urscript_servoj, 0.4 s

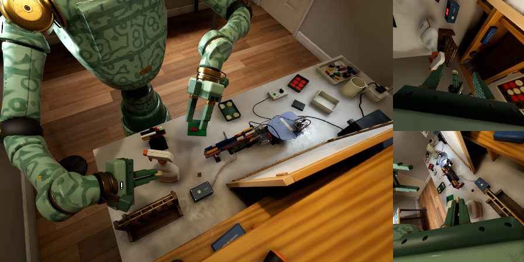R joints 42 43 -20 83 -117 102 -52, 528 -269 322, 19 75 -63, 63 -59 -51, 5. L joints 76 20 -74 98 82 -64 -16, 512 -81 372, 33 -66 -67, 84 -12 53, 67. Torso joints 408. Base. Camera 712 -316 855, -32 38 -87, 72 70 5
servoj([0.7289, 0.7581, -0.3416, 1.4441, -2.0461, 1.7889, -0.8996]) # right
rq_move(242) # right
servoj([1.3279, 0.3455, -1.2877, 1.7045, 1.4331, -1.1221, -0.2763]) # left
rq_move(99) # left
set_torso([0.408])
set_base([0.000, 0.000, 0.0000])

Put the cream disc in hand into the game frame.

servoj([0.7939, 0.7881, -0.4590, 1.2124, -2.0683, 1.7450, -1.5450]) # right
rq_move(255) # right
servoj([1.4390, 0.4563, -1.3893, 1.8565, 1.3561, -1.3475, -0.2925]) # left
rq_move(71) # left
set_base([0.000, 0.000, -0.0001])
